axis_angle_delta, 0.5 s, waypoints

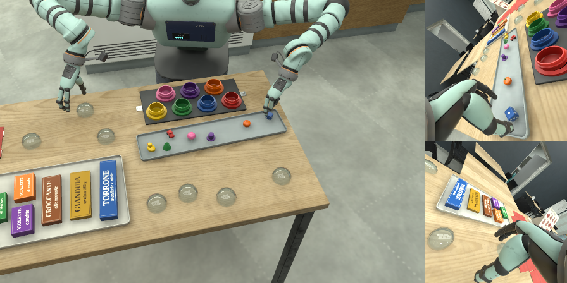R 595 -340 932, 0 0 -100, 90 -43 0, 71, tips 13 -3 105, 18 81 106, 4 81 105. L 522 290 856, 0 0 -100, -82 57 0, 35, tips 13 -8 104, 13 -73 105, 5 -37 63. Base. Camera 1514 69 1822, -65 2 -76, -1 100 3

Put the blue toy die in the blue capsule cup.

right position: 0.0 0.0 0.0; index: 0.0 0.0 0.0; middle: 0.0 0.0 0.0
left position: 0.0 0.0 -2.0; gripper: 2.2; thumb: 0.0 -0.8 0.0; index: 0.0 1.0 0.0; middle: 0.0 0.1 0.0
